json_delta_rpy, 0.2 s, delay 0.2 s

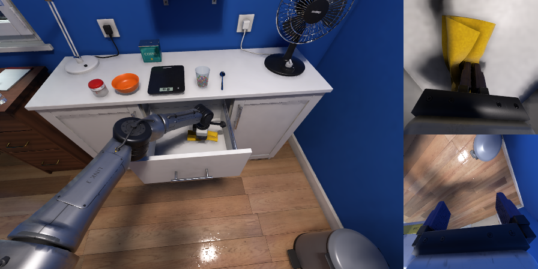R 366 -503 1060, 0 0 -100, 0 -100 0, 94. L 673 185 595, 1 0 -100, -97 -24 -1, 5. Base. Head 20 54. Camera 228 25 1276, 55 20 -81, 35 -94 0

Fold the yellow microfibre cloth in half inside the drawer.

{"left": {"position": {"x": 0.1, "y": 0.2, "z": 0.6}, "rotation": {"roll": -0.1, "pitch": 0.1, "yaw": 0.0}, "grip": 0.08}}
